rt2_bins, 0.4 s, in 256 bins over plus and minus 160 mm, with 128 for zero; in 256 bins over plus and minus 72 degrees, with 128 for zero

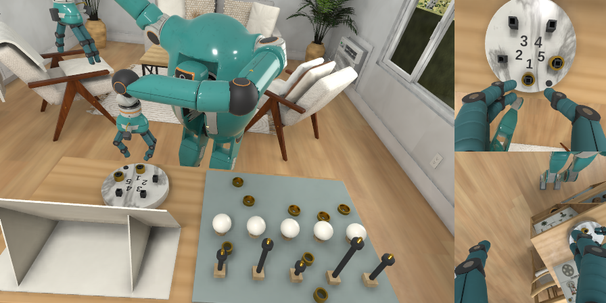R 354 -305 325, 0 0 -100, 0 100 0, 126, tips 0 -75 146, 12 74 147, -12 74 147. L 446 -18 100, 2 2 -100, 46 -89 -1, 43, tips 0 31 145, 12 -30 146, -12 -29 146. Base. Camera 928 472 646, -73 -29 -62, -43 90 10

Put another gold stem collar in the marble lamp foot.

0 128 128 128 128 128 128 0 128 128 128 128 128 128 128 128 128 128 128 128 128 128 128 166 128 128 128 128 128 128 128 128 128 124 148 113
